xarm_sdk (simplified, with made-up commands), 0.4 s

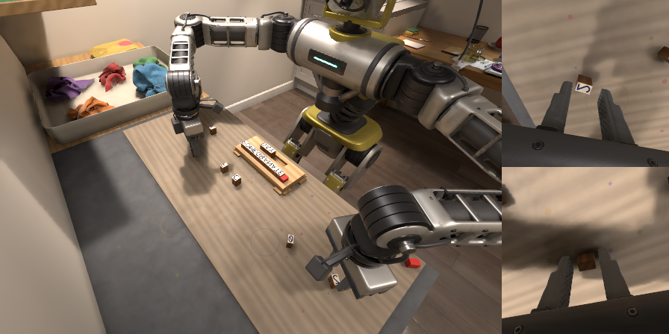R 445 -165 37, 0 0 -100, 21 98 0, 31. L 415 342 68, 0 0 -100, -45 -89 0, 31. Base. Camera 640 348 513, -43 -53 -73, -78 62 2
right.set_servo_cartesian([444.8, -164.6, 37.5, -179.9, 0.0, 167.9])
right.set_gripper_position(239)
left.set_servo_cartesian([415.4, 342.5, 67.5, 179.8, 0.0, -26.9])
left.set_gripper_position(242)
base.move(0.0, 0.0, 0.0)

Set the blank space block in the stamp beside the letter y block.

right.set_servo_cartesian([444.9, -164.6, 33.4, -180.0, 0.1, 167.9])
base.move(-0.1, -0.1, 0.0)
